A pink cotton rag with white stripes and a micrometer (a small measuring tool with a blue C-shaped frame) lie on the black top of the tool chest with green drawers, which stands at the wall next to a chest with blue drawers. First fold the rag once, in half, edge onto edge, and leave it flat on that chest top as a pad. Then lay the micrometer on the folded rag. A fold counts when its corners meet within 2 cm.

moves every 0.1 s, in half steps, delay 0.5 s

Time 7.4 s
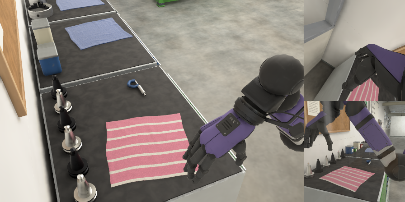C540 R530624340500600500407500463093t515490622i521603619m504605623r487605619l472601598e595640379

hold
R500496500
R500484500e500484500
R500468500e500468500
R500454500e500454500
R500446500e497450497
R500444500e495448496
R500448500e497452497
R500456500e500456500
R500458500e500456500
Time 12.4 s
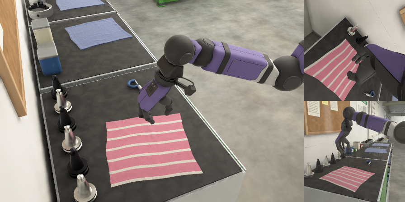C540 R500650412527593526410534472036t515522622i521573623m504573623r488573620l472575608e589611413

R528540574481464507500
R536532560477466509500
R539524550475470510500
R540512542477476512500
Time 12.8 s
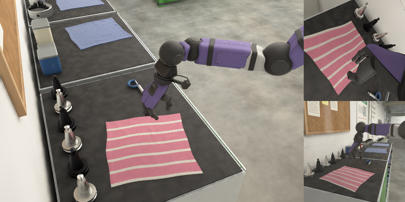C540 R504668435527593526419537454036t515522622i521573623m504573623r488573620l472575608e588607428

R542508531477480512500
R539502523477482512500
R532498517480486511500
R526496512484490510500
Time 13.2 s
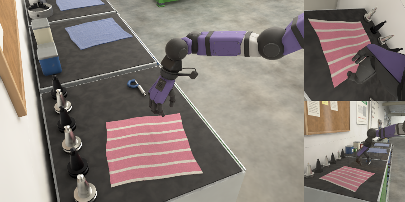C540 R510675448516597517431524431036t515522622i521573623m504573623r488573620l472575608e588602442

R522496508488492508500
R513494506492494503500
R507496504496498502500
hold
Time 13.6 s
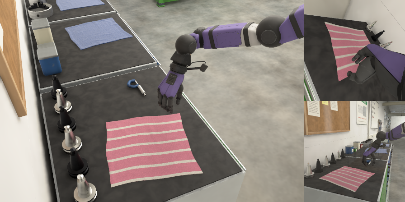C540 R517675453507600504439507421036t515522622i521573623m504573623r488573620l472575608e590598452

hold
hold
R493524505502514501500
R488546511505528504500
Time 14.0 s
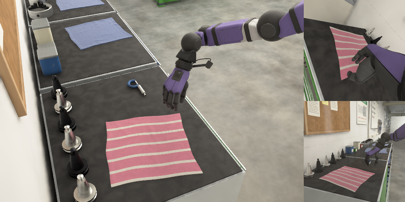C540 R520675454503600498443500418036t515522622i521573623m504573623r488573620l472575608e591596456

R493564508505528504500
R493560508503518503500
R496540505502508501500
hold
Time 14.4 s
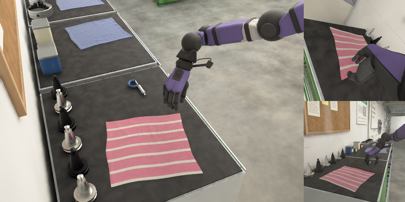C540 R520676454502600498440500420036t515522622i521573623m504573623r488573620l472575608e592597455

hold
R500502500
hold
hold
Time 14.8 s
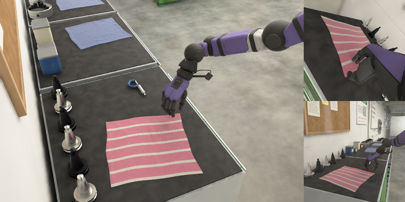C540 R519687456501600499430500429036t515522622i521573623m504573623r488573620l472575608e596603452

R497500500
R497506500
R497510500
R500512500
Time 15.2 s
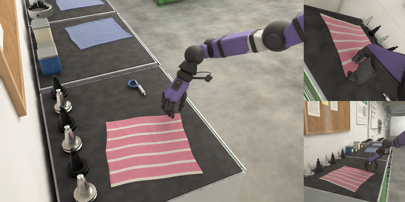C540 R519687456500600500430500429036t515522622i521573623m504573623r488573620l472575608e596603451

R500510500
R500510500
R500512500
R500512500
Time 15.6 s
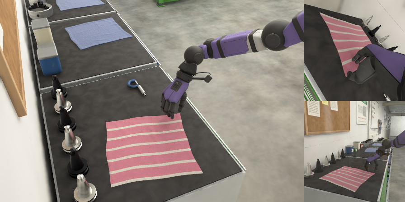C540 R518688456500600500430500429036t515522622i521573623m504573623r488573620l472575608e595602452

R500512500
R500512500
R501500498t500503500r500496500l500496500
R504498498t499508499i500498500m500499500
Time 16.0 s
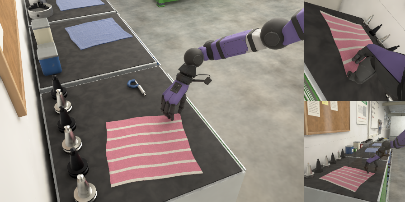C540 R518691456500600500430500429036t515522622i521573623m504573623r488573620l472575608e594601452

Rt500511498i500495500m500498500
Rt500510498m500497500r500498500l500498500
Rt500507498i500495499m500496499r500497500l500497500
Rt500505499i500496499m500496499r500496500l501496500
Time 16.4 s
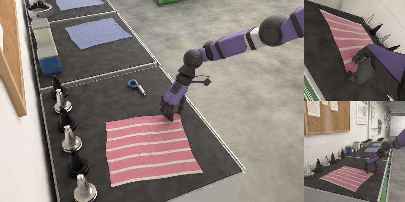C540 R518691456500600500430500429035t516522621i521573623m504573622r488572620l472574608e593600453

R500500500t499488503i500505501m500503501r500505500l501505500
Rt499496503i500501501m500498501r500494500l500494500
Rt499499502i500499501l500496500
Ri500494500m500496500r500493499l500497500
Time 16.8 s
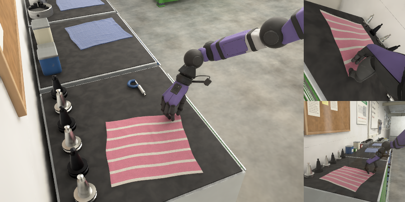C540 R518691456500600500430500429020t516534619i521568622m504570622r488568620l472570608e594601452

R500504500t500504500i500493499m500495500r500493499l500496500
Rt500504500i500493499r500494500l500494500
R501504498i500495499m500496500l500493500
Rt500503500m500495500r500495500l500493499
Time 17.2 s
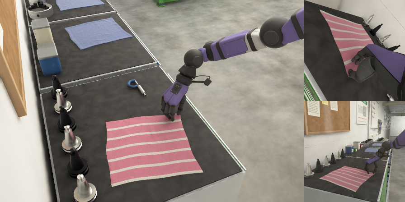C540 R518691456500600500430500429023t515530622i521568623m504568623r488563620l472566608e594601452

R503506497t500503500r500494500l500493499
Rt500503500m500495500r500494500
Rt500503500m500496500r500495500l500498500
R504506498t500503500m500496500l500496499
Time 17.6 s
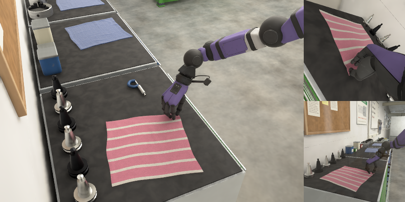C540 R518691456500600500429500429011t515535622i521560622m504563623r488556620l472560608e593600452

Rt500503500m500496500
Rt500503501m500496500
Ri500505501m500496501
Rt500503501m500496501
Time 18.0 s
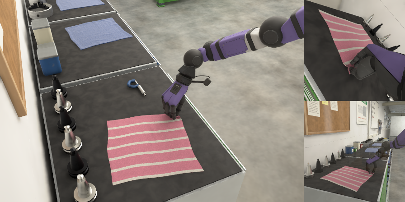C540 R518691456500600500430500429004t515539621i521559622m504557623r487549620l472554607e593600452

Rt500503500m500495500
Rt500505500
Rt500506497i500497499m500497498r500503500l500502501
Rt503523488i499487497m501492496r500502500
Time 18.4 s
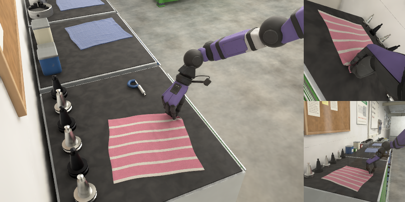C540 R518691456500600500430500429000t515543622i521560622m504552623r487548620l472550606e593600452

R505506497t506536475i499478493m501487493
Rt506537471i499477491m501486492
Rt506533474
Rt506530476r500499500l501499500
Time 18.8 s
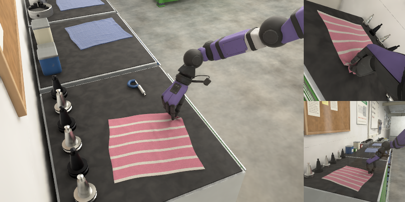C540 R518691456500600500430500429000t516544622i521563623m504550624r487549620l472551606e593600452

hold
hold
R507490504
R513480509
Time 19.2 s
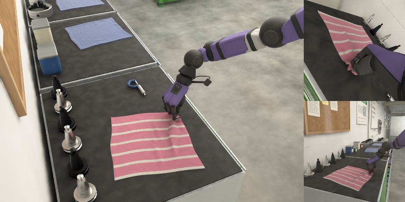C540 R518692456500600500430500429000t515555618i520561622m505541619r487550620l472552607e594601452

R524474515500504500500
R527472518500508500500
R536476520500514500500
R534480519502516501500
R524490512500512500500m500497497r500503500l500502500
R509496505
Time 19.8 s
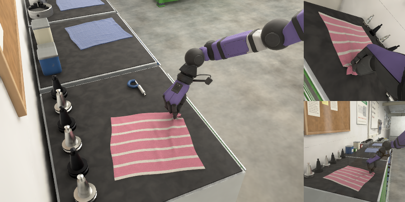C540 R520689457500600500429500429000t515555618i520561622m505541619r487549620l473551606e598605452

R497498503500500500500m500497497r500502500
Rt505523481i500480493m500499498
Rt503515488i500486496m499502500
R495500496500498500500t502510490i500489497m499504500r500502500l499503501
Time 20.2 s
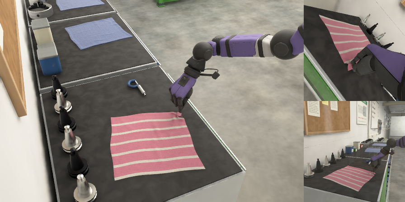C540 R527684461500600501423500436000t515555618i520561622m505541619r487549620l473551606e607612449

R487498491500494500500t499491499i500501500m498516503r500508500l499509501
R481498486500490500500t498469504i501514501m498529505r500518501l500517501
R476498485500488500500t498461505i500518501m498531504r500522501l500518500
R479500485500488500500t499470504m500519501r500513499l501516499
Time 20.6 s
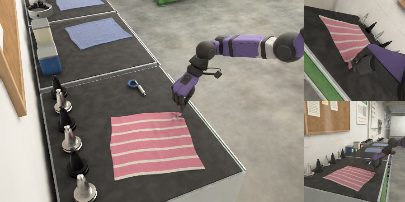C540 R527684461500600500423500437000t516555617i522561623m505543618r487552620l473553607e607612449

R478498486500490500500t500486501m501509500r500509499
R479498485500490500500i499501500l500505499
R479500485500488500500t500500501
R484498488500490500500
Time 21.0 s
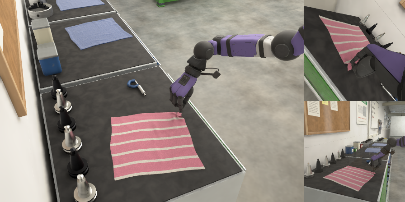C540 R524684459500600500426500433013t515538619i523569623m503564622r487564620l472566608e603609450

Rl500501500
Ri500499500
hold
R499500502t501501500m501500500
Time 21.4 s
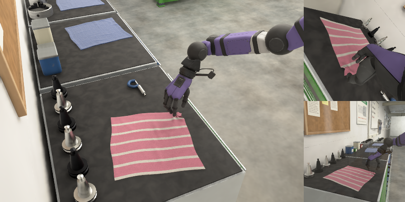C540 R520684456500600500431500428046t514516621i522579624m503577622r487577620l472578607e597604451

hold
hold
hold
hold
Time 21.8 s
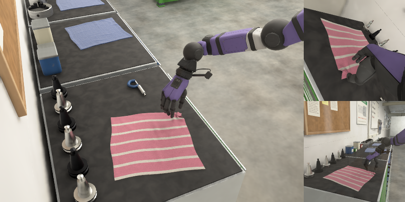C540 R518684455500600500434500425046t514517622i522578624m503578622r487577620l472579607e595602452

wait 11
R499506502500510500500
R497516500500520500500
R500528500500518500500
R500532500
R499522502
hold
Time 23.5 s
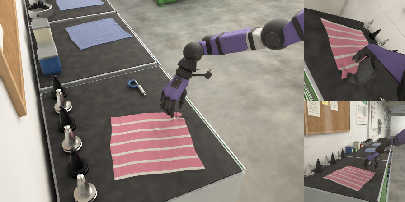C540 R518684455500600500433500426045t515517622i522578624m504578622r487577620l472579607e596603451

hold
hold
hold
hold
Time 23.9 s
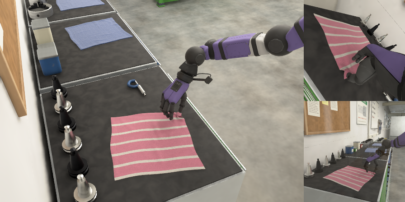C540 R518689455500600500426500432045t515517622i522578624m504578622r487577620l472579607e597606449

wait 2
R499502502
R499506502
R499508502
R500510500
R500510500
R500510500
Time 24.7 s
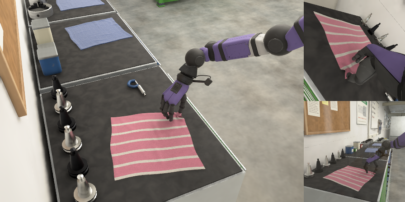C540 R518689455500600500426500432045t515517622i522578624m504578622r487577620l472579607e597606449

R500500500t500507499i499504500m500499500l500499500
Rt501519496i499498500m500496500
Rt502529491i499490499m500492499
R500500500t502526490i500486498m500491498r500498500l500499500
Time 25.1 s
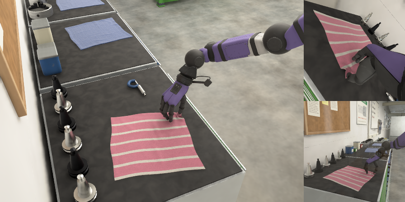C540 R518691455500600500426500432045t515517622i522578624m504578622r487577620l472579607e596604450

Rt502521492i500483497m500487498r500493500l500494501
Rt501511497m500490498r500490500l500491501
Rt497473510i500507501m500506502r500498500l500498500
Rt497465511i500515502m500515503r500507500l500506499
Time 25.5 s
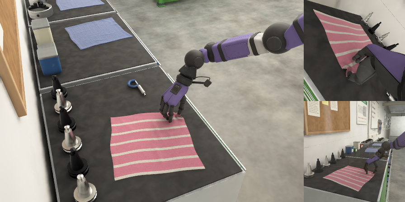C540 R518691455500600500426500432032t516530620i521578624m504575622r487577620l472578607e596605450

Rt498488507i500503501m500500502r500494500l500496500
Rt499502501i500497500m500496500r500494500l500492500
R500502500t500507500i500494500
R501504498t500505500i500496500m500495500r500493500l501494500
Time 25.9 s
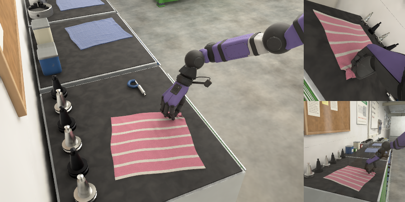C540 R518691455500600500426500432000t518552612i521562621m504562620r487569620l472571608e596605450

R501506498i500496500l500495500
Ri500495499r500494500l500496500
Rt500502500i500495499m500496500r500493499l500496500
Rt500502500m500496500r500494500l500496500
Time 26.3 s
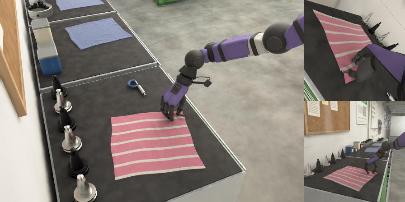C540 R518691455500600500426500432020t515532622i521568623m504567623r487567620l472568608e596605450

Rm500496500r500494500
Rt500502500m500496500r500495500l500496500
Rt500502500m500496500r500494500l500496500
Rt500502501m500496501r500494500l500496499
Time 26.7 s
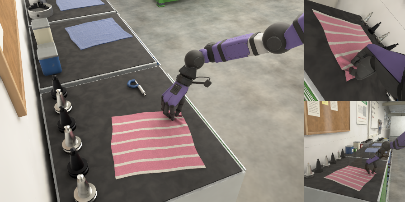C540 R517691455500600500426500432011t515536622i521562622m504562623r487560620l472562608e596605450

R503506500t500502501i500502501m500496501l500495499
Rt500503501i500505501m500496501l500496499
Rt500504500m500495500l501500500
Rt499504500m500495500l500497500
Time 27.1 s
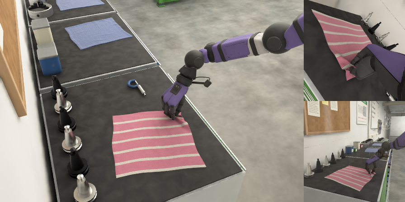C540 R517691455500600500426500432004t515539621i521560622m504557622r487552620l472558608e596605450

R505506497t499503499i500497500m500498499r500504500l501500500
Rt502521490i500486497m500493496r500503500
Rt505536477i499477493m501488493l500501500
Rt507541469i499476490m502484491
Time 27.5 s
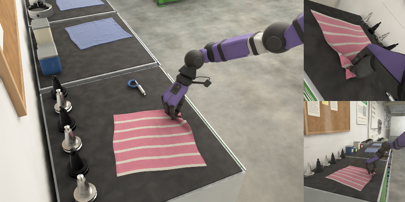C540 R517691456500600500426500432001t516541622i521563623m504552623r487547620l472552606e596604450

Rr500499500l500499500
Rt507540470
hold
hold
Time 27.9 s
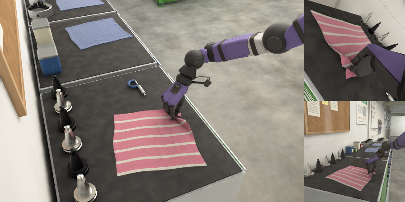C540 R517691455500600500426500432000t517544622i521558622m504550623r487550620l473552607e596605450

hold
Ri498476490
hold
hold
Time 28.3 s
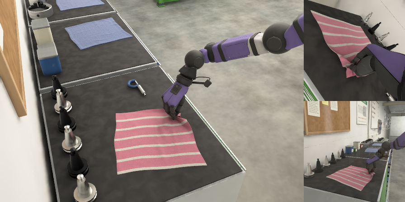C540 R517691455500600500426500432000t517546621i521559622m503548622r487549620l473551606e596605450

Rm502487493
hold
hold
hold
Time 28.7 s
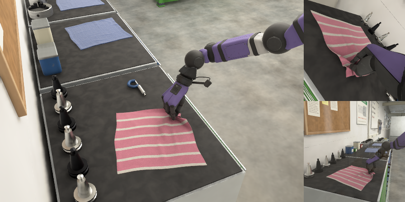C540 R518691455500600500426500432000t518547621i523559622m503548622r487549620l473551606e596605450

hold
R497492497498504499500
R490476496498510499500
R481458497500516500500
R474446496500520500500
R460442494498524499500
R444442494498528499500
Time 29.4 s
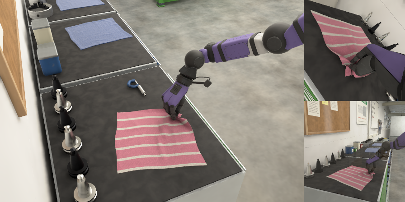C540 R518691455500600500426500433000t519547621i524559622m504548623r487549620l473551606e597605450

R436450495500530500500
R436458492500530500500
R441466494500526500500
R451472495502520501500
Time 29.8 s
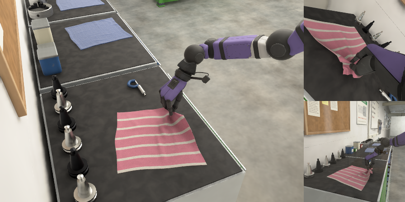C540 R512681455500600500418500443000t519547621i524559622m504548623r487549620l473551606e599609446

R473484498502512501500
hold
R499500502
hold
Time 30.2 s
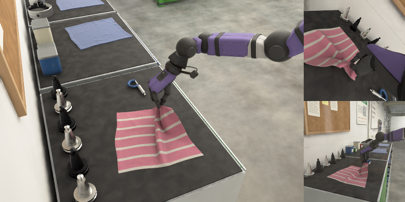C540 R500672453501600499408500461000t519548621i524560622m504548623r487549620l473551606e594607442

hold
hold
hold
R475506502500516500500
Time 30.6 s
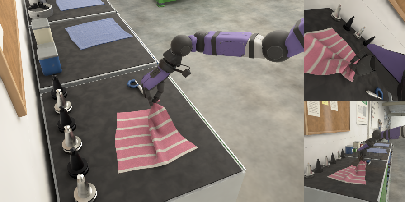C540 R496670453500600500406500466000t519548621i524560622m504548623r487549620l473551606e593607441

R446512504500530500500
R431520504500538500500
R433524508502540501500
R447530507502534501500
R456528505502526501500
R466524505503522500500
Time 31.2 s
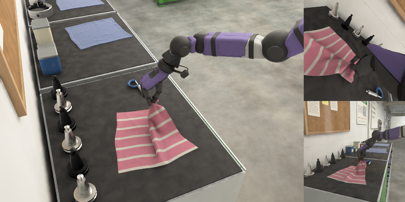C540 R492672453501600499403500475000t519548621i524560622m504548623r487549620l473551606e591606439

R477514502503514500500
hold
R500502503502502501500
hold
